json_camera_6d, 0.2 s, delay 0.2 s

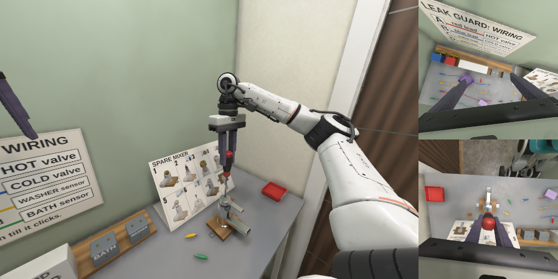R 65 76 507, 2 96 30, -80 19 -57, 31. L -398 19 231, -16 80 57, 42 -47 78, 128. Base. Camera 554, 0 -94 -33
{"right": {"position": [0.065, 0.076, 0.507], "rotation": [0.598, 0.227, -0.769, -0.801, 0.190, -0.567], "gripper": 0.031}, "left": {"position": [-0.398, 0.019, 0.231], "rotation": [-0.894, -0.365, 0.261, 0.419, -0.471, 0.776], "gripper": 0.128}, "base": [0.000, 0.000, 0.000]}

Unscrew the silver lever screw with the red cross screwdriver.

{"right": {"position": [0.065, 0.069, 0.505], "rotation": [0.339, 0.277, -0.899, -0.941, 0.107, -0.322], "gripper": 0.000}, "left": {"position": [-0.397, 0.019, 0.231], "rotation": [-0.894, -0.365, 0.261, 0.419, -0.470, 0.777], "gripper": 0.128}, "base": [0.000, 0.000, 0.000]}
